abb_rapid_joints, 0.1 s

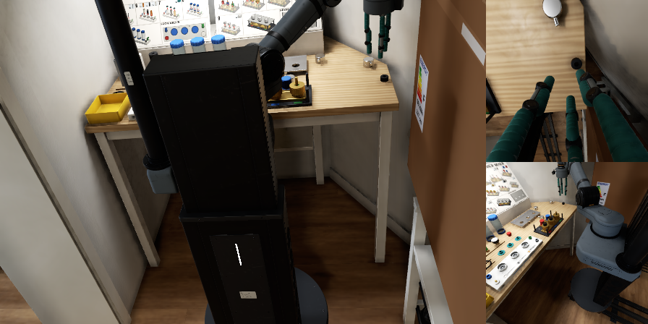R joints 30 16 57 37 -33 104 65, 540 -433 940, 0 0 -100, 60 -80 0, 44. Torso joints 712. Base. Camera -930 -234 1632, 78 18 -60, 11 -98 -15
MoveAbsJ [29.6,16.3,56.9,37.0,-32.8,104.2,64.7], vmax, fine, tool0;
g_MoveTo 44.2;
Set_torso [711.7];
Set_base [0.0,0.0,0.0];

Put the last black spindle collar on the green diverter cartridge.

MoveAbsJ [36.9,8.1,64.2,26.2,-34.6,108.5,62.0], vmax, fine, tool0;
